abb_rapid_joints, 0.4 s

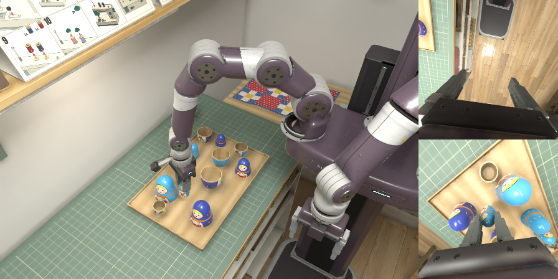R joints 56 49 26 95 -2 10 149, 262 -492 113, -1 0 -100, -39 -92 0, 29. L joints -37 25 12 112 0 32 37, 349 -28 299, 0 0 -100, 0 100 0, 94. Torso joints 881. Base. Camera 862 0 1071, -60 -39 -69, -55 84 0
T_ROB_R: MoveAbsJ [56.1,49.0,25.5,95.4,-1.6,10.3,148.6], vmax, fine, tool0;
T_ROB_R: g_MoveTo 29.5;
T_ROB_L: MoveAbsJ [-36.8,24.6,12.3,111.6,0.0,31.7,36.8], vmax, fine, tool0;
T_ROB_L: g_MoveTo 94.0;
Set_torso [880.9];
Set_base [0.0,0.0,0.0];

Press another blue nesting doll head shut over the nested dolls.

T_ROB_R: MoveAbsJ [54.4,51.3,22.1,90.2,-0.2,16.5,133.3], vmax, fine, tool0;
T_ROB_R: g_MoveTo 0.0;
Set_base [0.0,-0.1,0.0];
